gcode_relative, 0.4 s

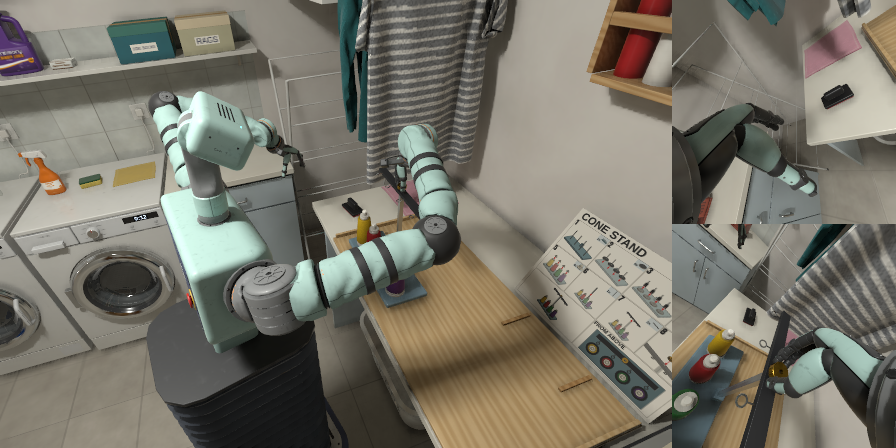R 533 14 318, 0 0 -100, 49 87 0, 18, tips 13 22 104, 20 51 105, 5 54 105. L 382 443 227, 0 0 -100, -94 -34 1, 81, tips 13 10 103, 18 -89 104, 3 -90 105. Base. Camera -52 -673 861, 38 70 -60, 86 -51 -6

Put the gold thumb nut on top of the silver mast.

T1 G91 G1 X-1.2 Y0.3 Z-0.2 A-0.2 B0.1 C-39.6 S2.7
T1 M100 (thumb) -0.2 -1.0 1.0
T1 M100 (index) 0.0 -0.1 0.9
T2 G91 G1 X-0.3 Y-0.2 Z0.2
